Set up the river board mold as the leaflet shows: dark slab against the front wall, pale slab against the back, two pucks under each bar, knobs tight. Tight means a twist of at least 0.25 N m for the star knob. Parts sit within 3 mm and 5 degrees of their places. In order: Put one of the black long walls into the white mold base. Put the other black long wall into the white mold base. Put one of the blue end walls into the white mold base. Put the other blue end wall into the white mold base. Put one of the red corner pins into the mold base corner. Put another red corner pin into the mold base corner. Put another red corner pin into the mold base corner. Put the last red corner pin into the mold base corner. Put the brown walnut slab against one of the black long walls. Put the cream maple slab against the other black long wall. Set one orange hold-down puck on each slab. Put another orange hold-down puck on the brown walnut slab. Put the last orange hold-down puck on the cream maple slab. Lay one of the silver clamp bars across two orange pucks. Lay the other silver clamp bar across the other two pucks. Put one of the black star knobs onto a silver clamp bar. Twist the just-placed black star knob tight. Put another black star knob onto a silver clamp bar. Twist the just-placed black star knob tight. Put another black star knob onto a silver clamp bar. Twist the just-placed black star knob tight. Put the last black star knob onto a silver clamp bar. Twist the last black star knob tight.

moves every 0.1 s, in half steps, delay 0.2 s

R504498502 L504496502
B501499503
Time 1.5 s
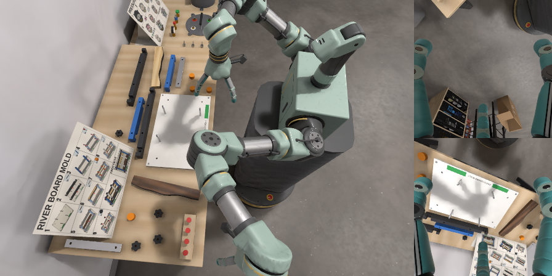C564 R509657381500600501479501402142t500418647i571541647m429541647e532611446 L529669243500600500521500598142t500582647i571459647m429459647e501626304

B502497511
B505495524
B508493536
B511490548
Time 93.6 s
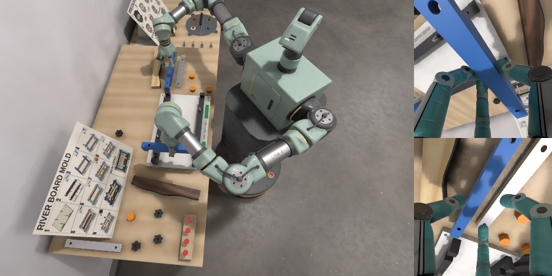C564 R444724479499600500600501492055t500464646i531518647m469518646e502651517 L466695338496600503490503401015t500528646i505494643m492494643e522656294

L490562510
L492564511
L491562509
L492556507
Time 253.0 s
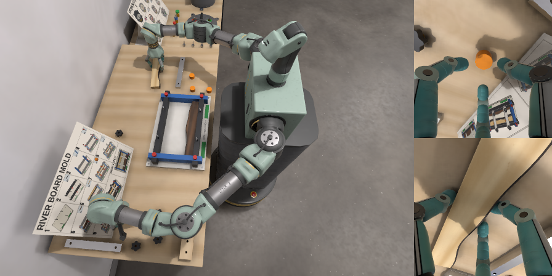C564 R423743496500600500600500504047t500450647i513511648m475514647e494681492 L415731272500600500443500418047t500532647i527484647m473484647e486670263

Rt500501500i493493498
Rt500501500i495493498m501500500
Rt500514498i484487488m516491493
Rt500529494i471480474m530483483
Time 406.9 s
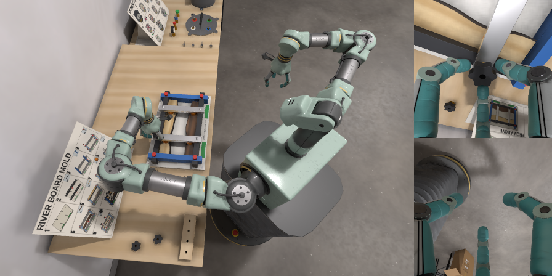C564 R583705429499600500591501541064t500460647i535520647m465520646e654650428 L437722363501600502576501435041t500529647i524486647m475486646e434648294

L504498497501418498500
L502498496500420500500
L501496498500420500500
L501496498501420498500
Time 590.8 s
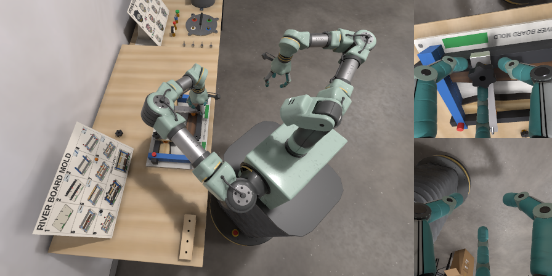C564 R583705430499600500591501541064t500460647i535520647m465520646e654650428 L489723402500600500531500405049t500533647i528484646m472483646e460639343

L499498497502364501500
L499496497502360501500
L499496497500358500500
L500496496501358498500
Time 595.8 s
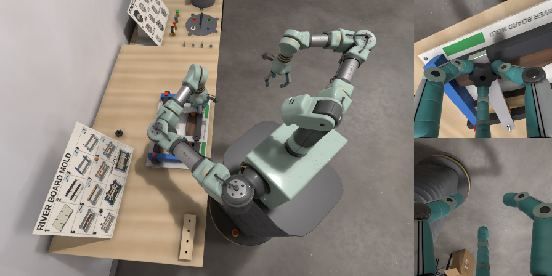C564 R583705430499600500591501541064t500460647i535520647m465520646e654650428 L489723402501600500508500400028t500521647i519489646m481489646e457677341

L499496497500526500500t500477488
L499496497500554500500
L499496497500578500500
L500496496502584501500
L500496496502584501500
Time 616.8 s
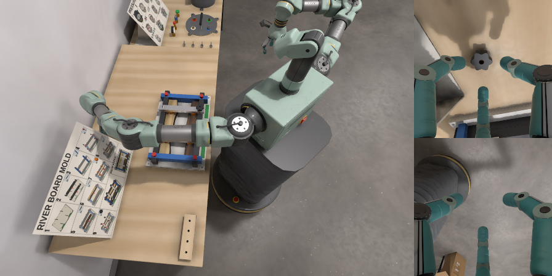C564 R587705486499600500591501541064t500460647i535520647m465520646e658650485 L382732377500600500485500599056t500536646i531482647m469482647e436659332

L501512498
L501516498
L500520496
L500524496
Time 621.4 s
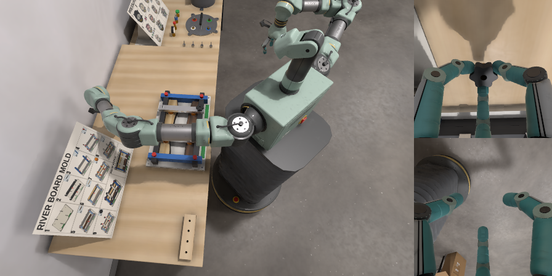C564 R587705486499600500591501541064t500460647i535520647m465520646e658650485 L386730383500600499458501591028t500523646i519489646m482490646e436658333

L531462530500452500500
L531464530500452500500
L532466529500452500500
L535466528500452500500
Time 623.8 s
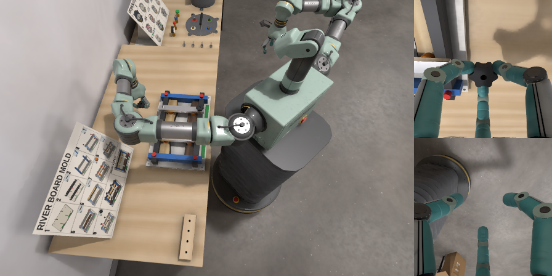C564 R587705486499600500591501541064t500460647i535520647m465520646e658650485 L418713401500600499414500449028t500523646i519489646m482490646e437651333

L528496506501452498500
L529496504500452500500
L530498503500452500500
L530500503500452500500
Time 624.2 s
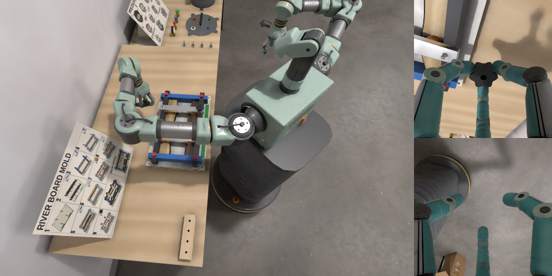C564 R587705486499600500591501541064t500460647i535520647m465520646e658650485 L423712403501600500432500427028t500523646i519489646m482490646e436651334

L530502503500452500500
L529502504500452500500
L529500504500452500500
L530500503500452500500
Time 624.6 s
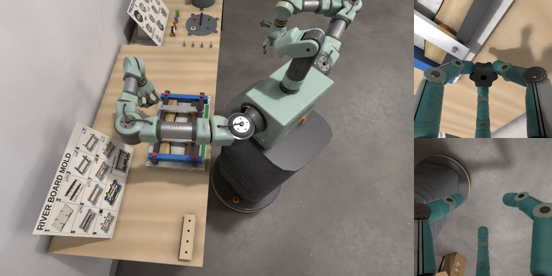C564 R587705486499600500591501541064t500460647i535520647m465520646e658650485 L428713404501600500454500411028t500523646i519489646m482490646e436653334

L530500503500452500500
L529500502500452500500
L529500502500452500500t500484493m518511491
L528500503502454501500
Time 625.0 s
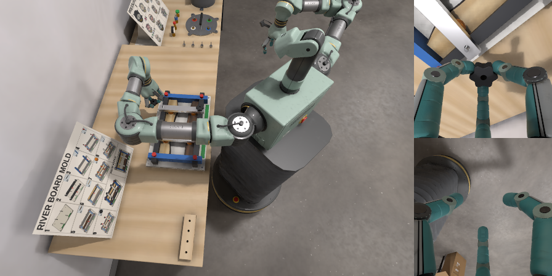C564 R587705486499600500591501541064t500460647i535520647m465520646e658650485 L432713405501600500480500402028t500523646i519489646m482490646e436655334

L528508503500458500500
L526514502500464500500
L524520501500470500500
L521518502500476500500
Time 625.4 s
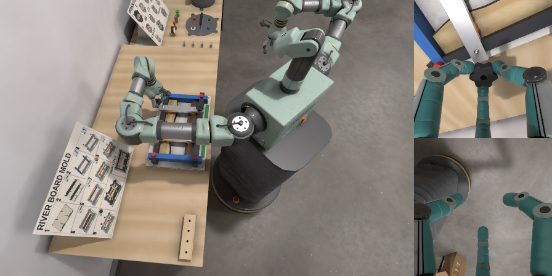C564 R587705486499600500591501541064t500460647i535520647m465520646e658650485 L437714405500600500507500400028t500523646i519489646m481490646e436656335

L518516500500484500500
L512510499
L507504499500496500500
hold
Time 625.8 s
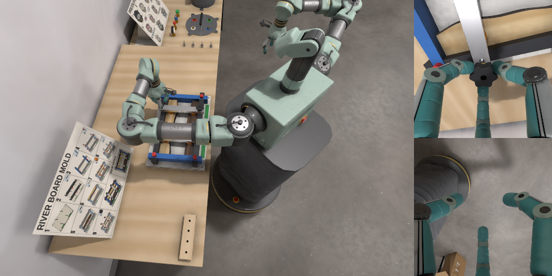C564 R587705486499600500591501541064t500460647i535520647m465520646e658650485 L441717406500600500522500403028t500523646i519489646m481490646e436659336

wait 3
L499498497
L499500497
Re495498502 L496500498i482512490m519511490e501496503
L496502498
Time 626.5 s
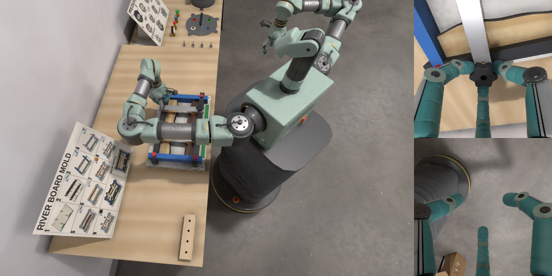C564 R587705486499600500591501541064t500460647i535520647m465520646e658650485 L441718406500600500524500403028t500523646i519489646m481490646e436660336

hold
L498502499
L500502500
L501506498
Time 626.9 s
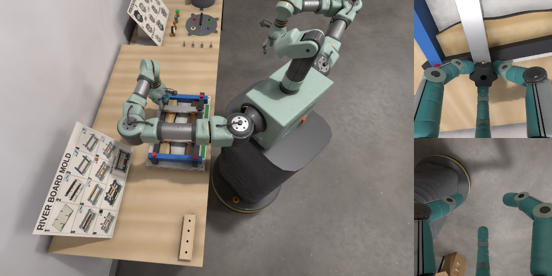C564 R587705486499600500591501541064t500460647i535520647m465520646e658650485 L441718406500600500524500403028t500523646i519489646m482490646e436659336

L501506498
L502506496
L502504496
L502504496
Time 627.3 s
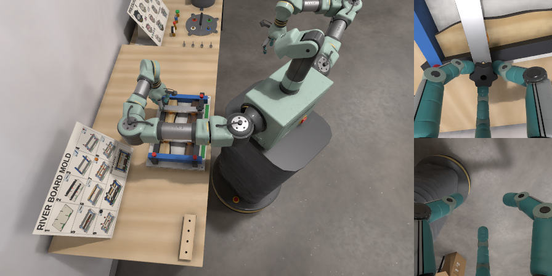C564 R587705486499600500591501541064t500460647i535520647m465520646e658650485 L440720406500600500524500403028t500523646i519489646m482490646e436660336

L501504498
L501506498
hold
L501502498
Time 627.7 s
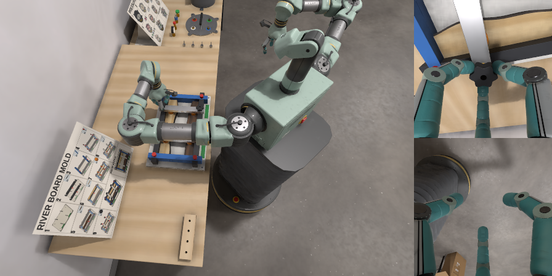C564 R587705486499600500591501541064t500460647i535520647m465520646e658650485 L441721406500600500524500403028t500523646i519489646m482490646e436661336

L501500498
hold
hold
hold
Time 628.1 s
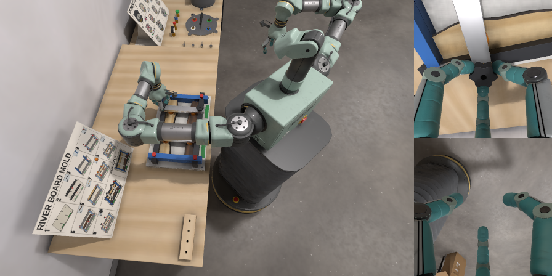C564 R587705486499600500591501541064t500460647i535520647m465520646e658650485 L440722406500600500524500403028t500523646i519489646m482489646e436661336

hold
Li481511490
L499498497
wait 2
L499498497502502501500
L502500496502516501500
L502500496500534500500
L502502496500564500500
L502502496500588500500
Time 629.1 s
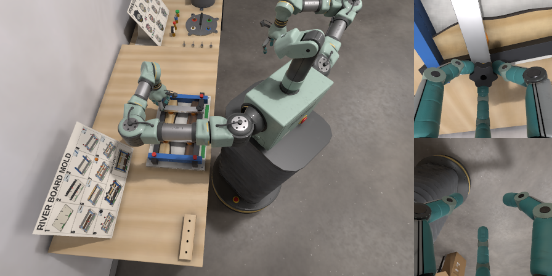C564 R587705486499600500591501541064t500460647i535520647m465520646e658650485 L440722406500600501520500402028t500523646i519489646m482490646e436661336

L502500496500606500500
L502500496500614500500
L502500496498618499500
L501500498500618500500
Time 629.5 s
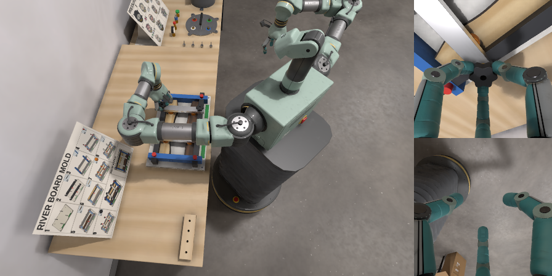C564 R587705486499600500591501541064t500460647i535520647m465520646e658650485 L441722406500600500480500402028t500523646i519489646m482490646e436660336

L501500498500616500500
L501500498500616500500
L499500497500616500500
L499500497500616500500
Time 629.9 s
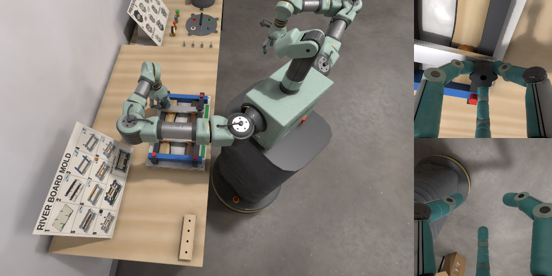C564 R587705486499600500591501541064t500460647i535520647m465520646e658650485 L441722406500600500423500436028t500523646i519489646m482490646e436657336

L499500497500616500500
L499500497500616500500
L499500497500616500500
L499498497500616500500
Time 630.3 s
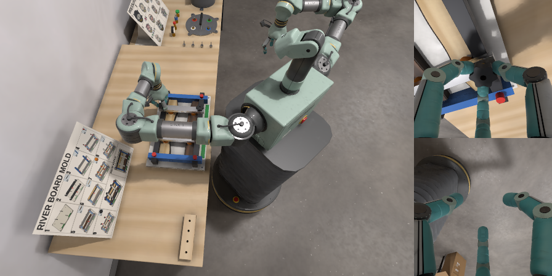C564 R587705486499600500591501541064t500460647i535520647m465520646e658650485 L441722406500600500400500496028t500523646i519488646m482490646e436655336

L499498497500616500500
L498500499500616500500
L498500499500616500500
L500500500502616501500
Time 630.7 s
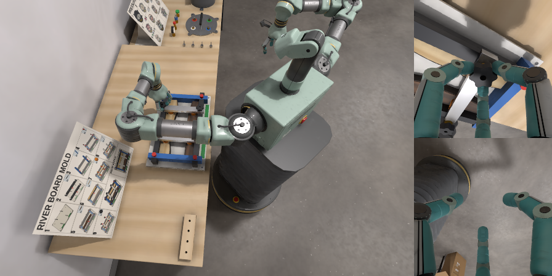C564 R587705486499600500591501541064t500460647i535520647m465520646e658650485 L441722406500600499424501565028t500523646i519488646m482490646e436652337

L500498500502616501500
L500498500502616501500
L500500500500616500500
L500500500500616500500
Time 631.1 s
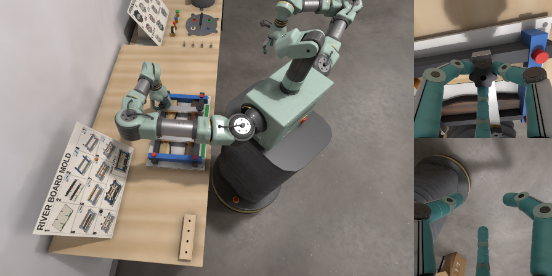C564 R587705486499600500591501541064t500460647i535520647m465520646e658650485 L441722406500600500480500598028t500522646i519488646m482489646e437650337

L500498500500618500500
L500498500500618500500
L500498500500618500500
L501500498502616501500
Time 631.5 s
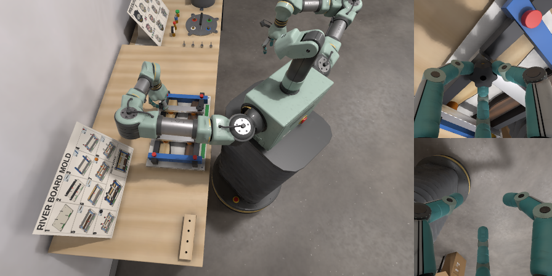C564 R587705486499600500591501541064t500460647i535520647m465520646e657650485 L441722406500600499545501589028t500522646i518488646m481489646e437648337

L501500498502616501500
L501498498501616498500
L503498499500616500500i482513490m520511489
L503500499500616500500
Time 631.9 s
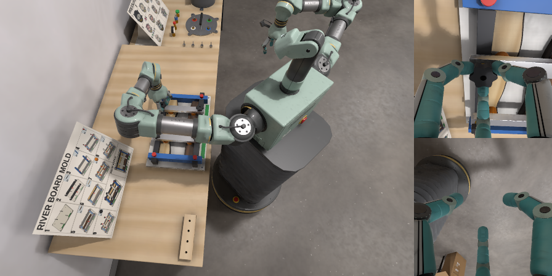C564 R587705486499600500591501541064t500460647i535520647m465520646e658650485 L441722406499600500591501542028t500523646i518488646m481490646e437646338

L503500499500616500500
L503498499500616500500
L503498499500616500500
L503500499501616498500
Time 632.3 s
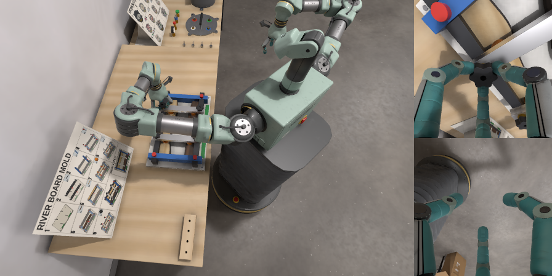C564 R587705486499600500591501541064t500460647i535520647m465520646e658650485 L441722406499600500597501478028t500523646i518488646m481489646e438644338

L501500498501596498500
L501500498500562500500
hold
hold
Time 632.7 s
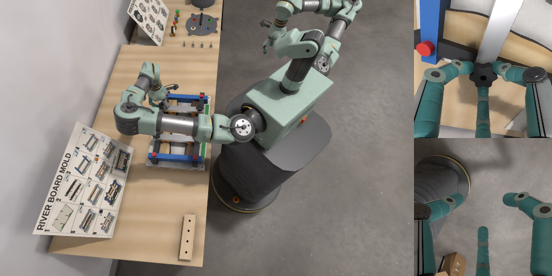C564 R587705486499600500591501541064t500460647i535520647m465520646e658650485 L441722406500600501567500425028t500523646i519488646m481490646e438643338

hold
hold
L501496498t500492497i491507496m511506495
L501496498500492500500t500501500i499500500m501500500
L502496496500454500500t500501500i501499500m499499500
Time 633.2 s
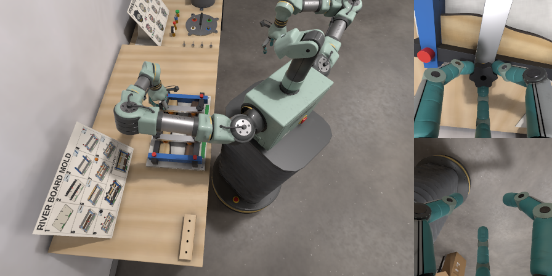C564 R587705486499600500591501541064t500460647i535520647m465520646e658650485 L441722406500600500561500421028t500523646i519489646m481490646e438643339

L504496497500410500500t500502500i502499500m498499500
L502498496500376500500t500503500i503498500m497499500
L501498498500362500500t500508500i507496500m492496500
L499498497500360500500t500508500i508495500m491496500
